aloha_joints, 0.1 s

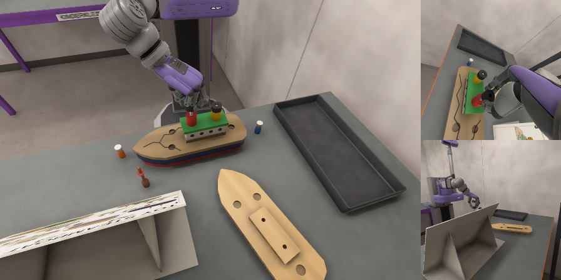R joints 15 90 146 37 -87 -85, 679 -56 193, -1 0 -100, 36 93 0, 20, tips 15 30 121, 24 64 123, 6 66 123, -8 28 65, -17 31 57. Torso joints 709. Base. Camera 1102 -80 574, -61 11 -79, 17 99 1
[0.267, 1.579, 0.146, 0.639, -1.520, -1.482, 0.22, 0.015, 0.030, 0.121, 0.024, 0.064, 0.123, 0.006, 0.066, 0.123, -0.008, 0.028, 0.065, -0.017, 0.031, 0.057, 0.709, 0.000, 0.000, 0.000]

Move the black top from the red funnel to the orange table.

[0.282, 1.594, 0.111, 0.595, -1.333, -1.201, 0.06, 0.017, 0.049, 0.115, 0.022, 0.052, 0.120, 0.006, 0.055, 0.119, -0.008, 0.028, 0.064, -0.016, 0.031, 0.057, 0.709, 0.000, 0.000, 0.000]
